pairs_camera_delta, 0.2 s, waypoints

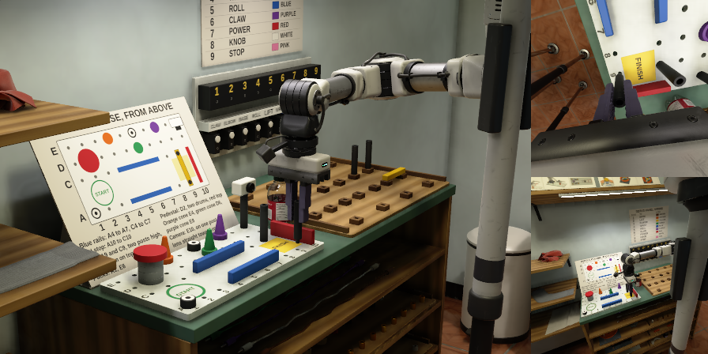R 62 71 1539, -1 96 27, -81 -16 56, 15. Base. Camera 568, 1 -96 -27

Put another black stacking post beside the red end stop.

position x=+0 y=+1 z=+1 rotation rx=-0.1 ry=-0.1 rz=+0.1 grip=-15 | base forward=+0 left=+0 turn_left=+0.0
